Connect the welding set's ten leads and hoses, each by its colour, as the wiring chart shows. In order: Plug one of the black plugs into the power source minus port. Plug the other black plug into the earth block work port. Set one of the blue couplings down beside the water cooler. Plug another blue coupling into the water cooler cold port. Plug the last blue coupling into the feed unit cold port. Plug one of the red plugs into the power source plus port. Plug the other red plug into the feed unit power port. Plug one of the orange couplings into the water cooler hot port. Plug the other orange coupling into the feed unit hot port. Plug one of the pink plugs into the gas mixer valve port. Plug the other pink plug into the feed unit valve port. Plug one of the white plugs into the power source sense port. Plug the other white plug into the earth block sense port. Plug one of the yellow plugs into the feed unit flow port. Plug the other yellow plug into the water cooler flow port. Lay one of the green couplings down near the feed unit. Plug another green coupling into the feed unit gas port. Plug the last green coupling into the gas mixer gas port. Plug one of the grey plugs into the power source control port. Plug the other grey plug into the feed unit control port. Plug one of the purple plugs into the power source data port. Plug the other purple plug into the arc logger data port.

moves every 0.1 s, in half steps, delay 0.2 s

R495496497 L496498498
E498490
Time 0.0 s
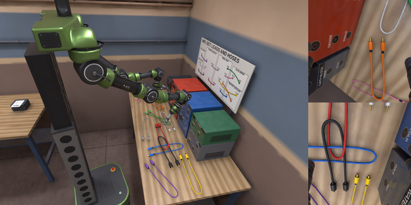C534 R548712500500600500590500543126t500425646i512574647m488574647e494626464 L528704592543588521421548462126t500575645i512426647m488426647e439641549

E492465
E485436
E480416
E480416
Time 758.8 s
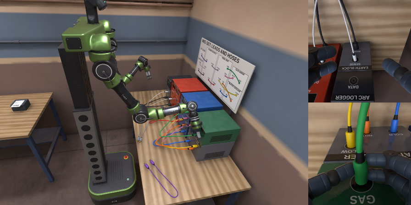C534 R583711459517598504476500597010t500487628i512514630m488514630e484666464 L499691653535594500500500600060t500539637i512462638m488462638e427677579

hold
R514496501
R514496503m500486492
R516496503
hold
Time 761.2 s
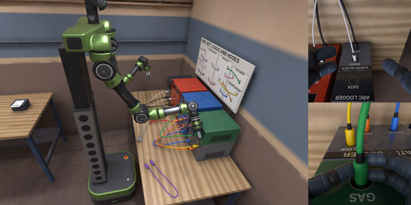C534 R584711459518598504476500597010t500488627i512514630m488514630e484666464 L499691653534594500500500600060t500539637i512462638m488462638e427677579

R492496498
hold
hold
hold
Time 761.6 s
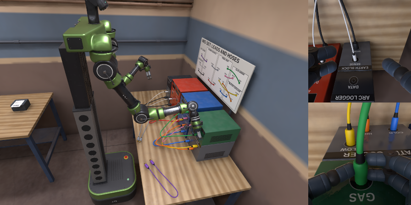C534 R584710459518598504475500597010t500487627i512514630m488514630e484666464 L499691653534594500500500600060t500539637i512462638m488462638e427677579

hold
R494496498t500507496i500493497m500493497
R496496500t500499500i500499500m500499500
Rt500499500i500501500m500501500
R496498498t500498500i500503500m500503500
Rt500497499i500504499m500504499
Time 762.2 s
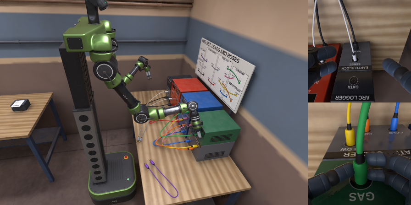C534 R584710459518598504475500597013t500485628i512515631m488515631e484666464 L499691653534594500500500600060t500539637i512462638m488462638e427677579

Rt500493500i500507499m500507499
Rt500493501m500506500
Ri500504500
Rt500497501
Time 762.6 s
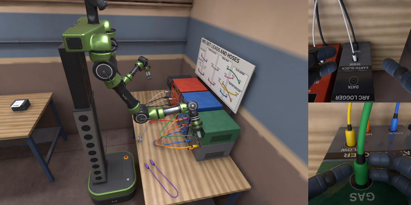C534 R583710459518598504475500597024t500480628i512521630m488521630e484666464 L499691653534594500500500600060t500539637i512462638m488462638e427677579

Rt500498501 L498498498
R498494500 L498500488500502500500
R496490498 L499504474500506500500t500499500i500501500m500501500
R494480498502500498500 L502512448500512500500t500499499i500501499m500501499
R492472496502500496500t500499500i500501500 L507520424500520500500t500499500i500501500m500501500
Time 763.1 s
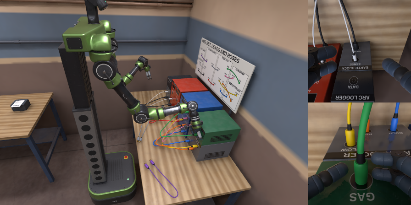C534 R583710459518598504475500597029t500477629i512522630m488523631e484666464 L499691653534594500501500600060t500539637i512462638m488462638e426677578

R488462493502500494500 L508526400500526502500t500496500i500503500m500503500
R484458491502500494500t500498500i500502500m500502500 L509530382500530502500t500498498i500502498m500502498
R479458485502500494500 L511530373500532502500t500498499i500502499m500502499
R475460481502500494500t500498500i500502500m500503500 L511532369500534502500t500500497i500501497m500501497
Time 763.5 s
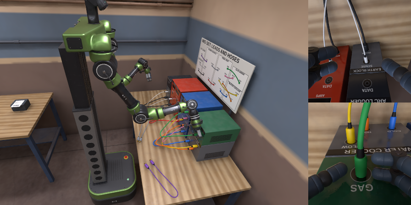C534 R582705459520598505475500597030t500476629i512523630m488523631e482667463 L500694641534594496511500599056t500537637i512464638m488464638e420678571

R473462475502498494500i500502500 L511534369500534502500t500498500i500501500m500501500
R473466471502498494500t500497500i500503500m500503500 L511534367500534502500t500499497i500501497m500501497
R473468467t500498500m500502500 L511534367500534502500t500498499i500501499m500501499
R471470465502498494500t500497500i500503500m500503500 L510534365498536500500t500499496i500501496m500501496
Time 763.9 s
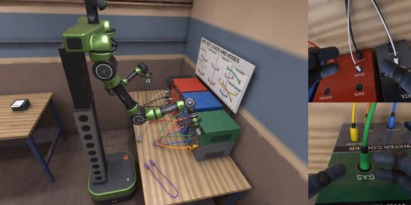C534 R579699456523597506475500597034t500474629i512525630m488525631e478669462 L502700620531595491529499596053t500535635i512466636m488466636e411679564

R471472465m500502500 L507534368498536500500t500498499i500501499m500501499
R471474465502498494500t500497500i500503500m500502500 L503536368500536502500t500499496i500501496m500501496
R471476465t500498500i500502500 L497538368500538502500t500498499i500501499m500501499
R470478463500498496500t500498500i500502500m500502500 L491542368500540502500t500499498i500502498m500502498
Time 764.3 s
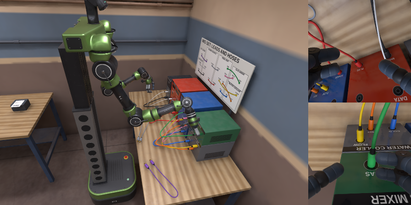C534 R575695450526596507474500597040t500471629i512528630m488528631e474671459 L504705598528595486547499588049t500533632i512467633m488467633e402678562

R470480461500496496500 L483544369500542504500t500498499
R470482461502496496500t500498500i500502500m500503500 L477544371502544504500t500499499i500502499m500502499
R470484459502496496500 L475542371502544504500t500497499i500503499m500502499
R470484459502496496500t500498501i500502501m500503501 L475542371502544504500t500499500i500501500m500501500
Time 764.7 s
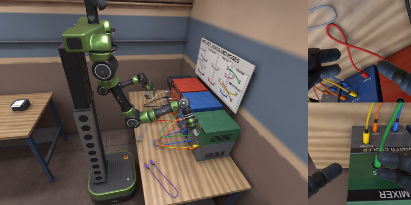C534 R570691444528596508473500596044t500469629i512530630m488530631e470673457 L503712577522596482565500576046t500531630i512469631m488469631e394676564

R472486459500496496500i500502501 L475544371502544504500t500497499i500502499m500502499
R474488457500496496500t500498502i500502502m500502502 L475544371502544502500t500500501i500500501m500501500
R474490457500496496500 L475544371502544502500t500498499i500502499m500502499
R472492457500496496500t500498502i500502502m500502502 L475544371502544502500t500499500i500502500m500502500
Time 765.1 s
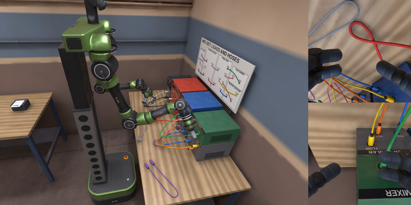C534 R566689438530595510470500596049t500467630i512532631m488533632e467674455 L499719556515597480582500558042t500529629i512471630m488470630e392676570

R472492457502496496500 L473544371504544502500t500497499
R472492455t500498502i500502502m500501502 L473544373504544502500t500498500i500503500m500503500
R474494457502496498500t500499502i500501502 L471548375504544502500t500497500i500502500m500502500
R474492457500496498500t500498503i500502503m500501503 L471552377502542502500t500499501i500503501m500503501
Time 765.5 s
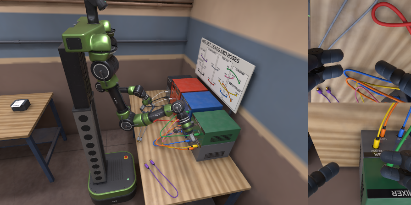C534 R562688431532594511468500595053t500464632i512534633m488535634e463675454 L495726536509597479593499537038t500528629i512472630m488472630e396676575

R474494457500496496500t500499502i500501502m500501502 L467556377502540502500t500498500i500502500m500502500
R472492455500496496500t500498502i500501502m500502502 L465560379504538502500t500499500i500502500m500502500
R472492455500496496500 L461564382504538502500t500497499
R472492457502496498500t500499502i500501502m500501502 L461564383504536500500t500499500i500502500m500502500
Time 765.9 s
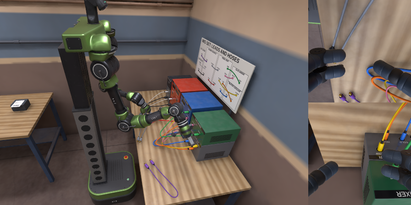C534 R559687424533594512466500594057t500462635i512536636m488536636e460676452 L491735516503598481599500514033t500525629i512475631m488475631e403677576

R474494461502496498500 L464562391504532500500t500498500
R479494465500496498500 L468556403502528500500t500501500i500500501m500500501
R483496473500496498500 L475542425502522500500t500500501i500501500m500501500
R487496483 L482528449500516500500
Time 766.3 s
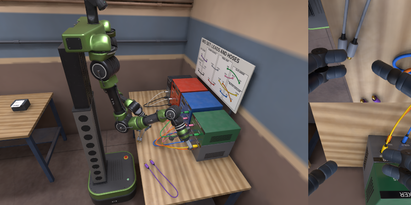C534 R555686417534593514464499593059t500461637i512538638m488538638e458676451 L485745498500599484600500495030t500524629i512477630m488477630e411678571

L489516472500510500500
R494496498
hold
R496498500
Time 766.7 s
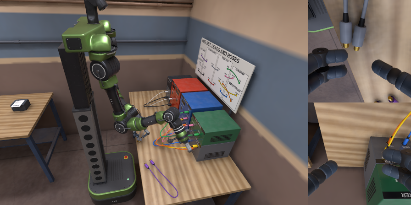C534 R553686414534593514462500593059t500461637i512538638m488538638e458676450 L482750489498599485599500486030t500524630i512477631m488477631e414679567

L498498500
hold
hold
hold
hold
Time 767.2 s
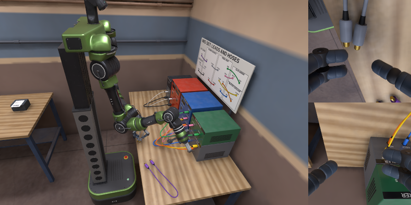C534 R553686413534593514463500593059t500461637i512538638m488537638e457676450 L482750489498599485599500486030t500524630i512477631m488477630e414679567

R496498504 L498500504
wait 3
L500498506t500501500i500499500m500499500
L502498510502500498500t500504500i500496500m500496500
L509498518504500496500t500506500i500494500m500494500
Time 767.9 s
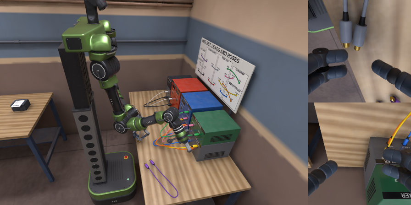C534 R553686414534593514463500593059t500461637i512538638m488537638e457676450 L482750489498599485599500486030t500524630i512477631m488477630e414679568

L515500525506502494500t500503500i500496500m500496500
L521502535508502490500t500508503i500491503m500491503
L524502541509502488500t500503500i500496500m500496500
L526502543509502488500t500511509i500489509m500489509
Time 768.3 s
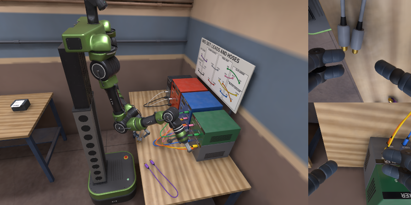C534 R553686414534593514463500593059t500461637i512538638m488537638e457676450 L484750492500599487599498485039t500529630i512473631m488472631e413679568

L528502545511502488500t500507506i500494506m500494506
L526502543509502488500t500511513i500488514m500488514
L524500539509502488500t500504504i500496504m500497504
L517500529t500507507i500495506m500495506
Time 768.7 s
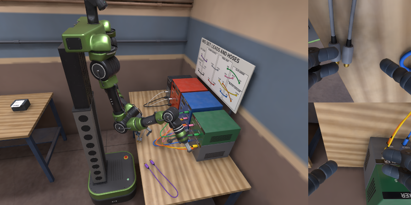C534 R553686414534593514463500593059t500461637i512538638m488537638e457676450 L489751499506599492598492484059t500539637i512462638m488462638e412679570

L511500522506502494500i500497503m500497503
L506500512
L502500506502500498500
hold
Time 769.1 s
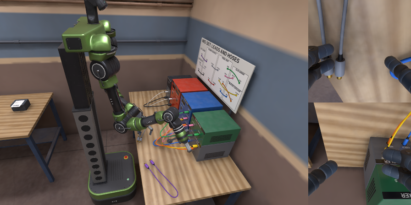C534 R553686414534593514463500593059t500461637i512538638m488537638e457676450 L492751504511599496598489482074t500546645i512455646m488455646e411678571

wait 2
L498500502
L498504502
L498510502
L498512500
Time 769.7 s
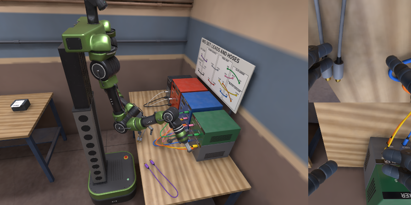C534 R553686414534593514463500593059t500461637i512538638m488537638e457676450 L492751504511599496598488482076t500547646i512454647m488454647e411678570

L498512500
L498512500
L498512502
L498512502
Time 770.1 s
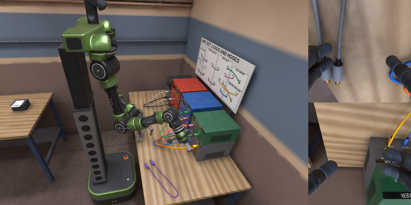C534 R553686414534593514463500593059t500461637i512538638m488537638e457676450 L492753504511599497598488483076t500547646i512454647m488454647e411678570

L500512502
L500512502
L500512502
L500512500
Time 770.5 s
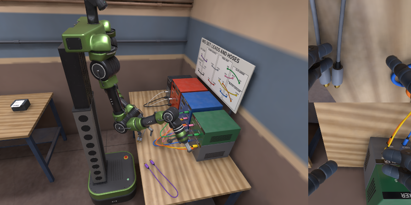C534 R553686414534593514463500593059t500461637i512538638m488537638e457676450 L492755504511599496598488482076t500547646i512454647m488454647e412679570

L500510500
L502506500
L506504500
L510502498
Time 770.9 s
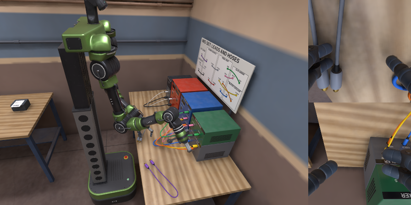C534 R553686414534593514463500593059t500461637i512538638m488537638e457676450 L493757504511599497598488482076t500547646i512454647m488454647e412679569

L512500498
L512498498
L512498500
L512498500
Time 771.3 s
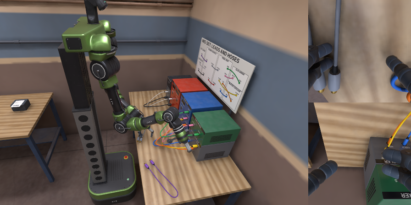C534 R553686414534593514463500593059t500461637i512538638m488537638e457676450 L495757504511599496598488483076t500547646i512454647m488454647e413679568

L512500498
L512500498
L512498498
L512498498
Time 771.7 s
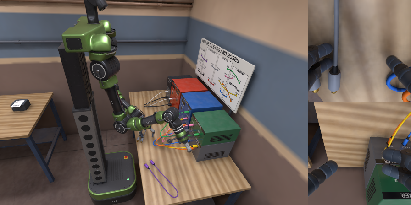C534 R553686414534593514463500593059t500461637i512538638m488537638e457676450 L497758503511599497598488482076t500547646i512454647m488454647e415679566

L512498498
L512498498
L512498498
L512498498
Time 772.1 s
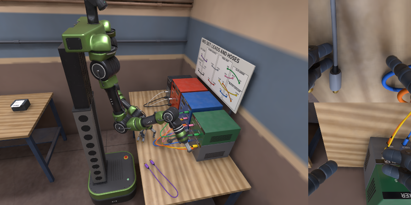C534 R553686414534593514463500593059t500461637i512538638m488537638e457676450 L499757503511599496598488483076t500547646i512454647m488454647e416679565

L510498498
hold
hold
hold
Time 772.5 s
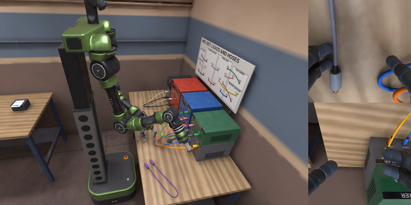C534 R553686414534593514463500593059t500461637i512538638m488537638e457676450 L501757502511599496598488482076t500547646i512454647m488454647e417679564

hold
L496496502
L496492502
L492482502
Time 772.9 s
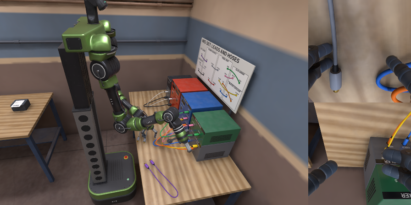C534 R553686414534593514463500593059t500461637i512538638m488537638e457676450 L501757502511599496598488482076t500547646i512454647m488454647e417679564

L490476500498500500500t500497498i500504497m500504497
L482478495496502504500t500495496i500505496m500505496
L475484485494502506500t500492490i500506493m500506493
L471496479492504510500t500495493i500505493m500505493
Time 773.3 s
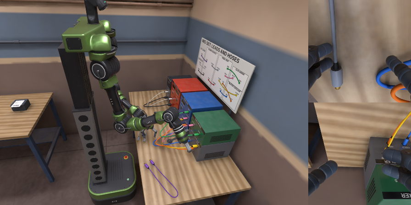C534 R553686414534593514463500593059t500461637i512538638m488537638e457676450 L500755502511599496598488483072t500545645i512457645m488456645e416679565

L471502475491504512500t500492489i500508489m500508489
L471508473489504512500t500494496i500503498m500503498
L473510473489502512500t500491497i500505499m500505499
L473510473491502512500t500495496i500505496m500505496
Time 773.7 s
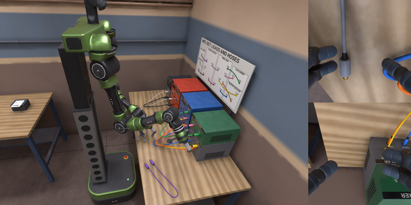C534 R553686414534593514463500593059t500461637i512538638m488537638e457676450 L496754499506599492598493481054t500536635i512465636m488465636e416679565

L475508475490502510500t500491496i500510494m500510494
L481506481492502508500i500508495m500508495
L488504489t500499498i500500498m500500498
L492502494t500493497i500506498m500506498
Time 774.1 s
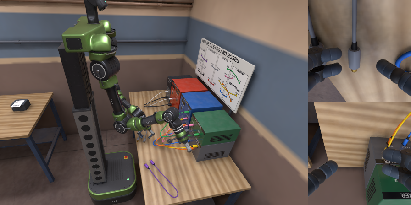C534 R553686414534593514463500593059t500461637i512538638m488537638e457676450 L492756494499599486598498480038t500528630i512472632m488472632e416679565

L494500498498500502500t500498499i500502499m500502499
Lt500493498i500506498m500506498
Lt500501502i500501501m500501501
Li500500501m500500501
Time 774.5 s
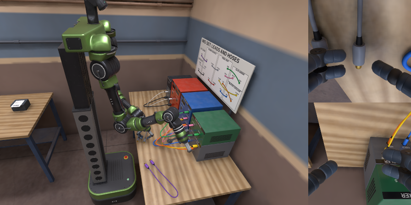C534 R553686414534593514463500593059t500461637i512538638m488537638e457676450 L491756493497599485598500480029t500523628i512477630m488476630e417679564

hold
Lt500502500
L498504502
L498508502500498500500
L500512502500494500500
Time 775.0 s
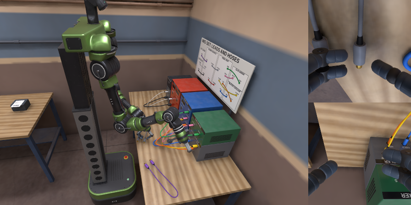C534 R553686414534593514463500593059t500461637i512538638m488537638e457676450 L491756493497599484598500480030t500524630i512477631m488477631e417679564

L500512502500492500500
L498514502
L498514502500494500500
L498514502
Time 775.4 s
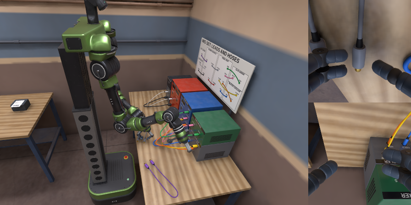C534 R553686414534593514463500593059t500461637i512538638m488537638e457676450 L491758493497599484599500483030t500524629i512477631m488477631e417679564

L498512502
L498514502
L498512502
L498510502
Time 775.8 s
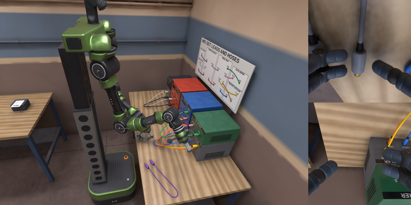C534 R553686414534593514463500593059t500461637i512538638m488537638e457676450 L491761493497599485599500485030t500524629i512477631m488477631e418679563

L498508502
hold
L498504500
L498502500
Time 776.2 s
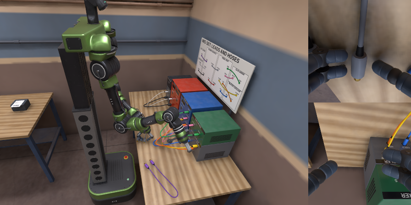C534 R553686414534593514463500593059t500461637i512538638m488537638e457676450 L491762493497599484599500485030t500524629i512477631m488477631e418679563

L498504500
hold
L498504500
L498504500
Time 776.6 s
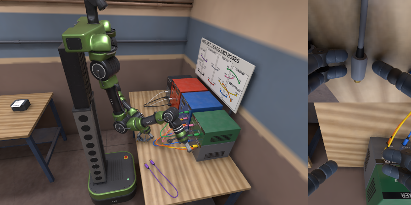C534 R553686414534593514463500593059t500461637i512538638m488537638e457676450 L491763493497599484599500485030t500524629i512477631m488477631e418679563

L498506500
L498498502
hold
Lt500500501
hold
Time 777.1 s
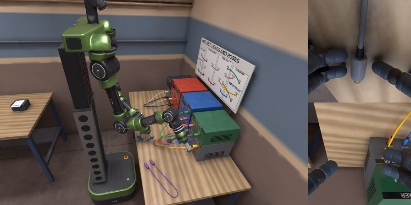C534 R553686414534593514463500593059t500461637i512538638m488537638e457676450 L491763493498599485599500485030t500524629i512477630m488477631e418679563

hold
hold
L496502500t500498499i500501500m500501500
Lt500496498i500503499m500503499
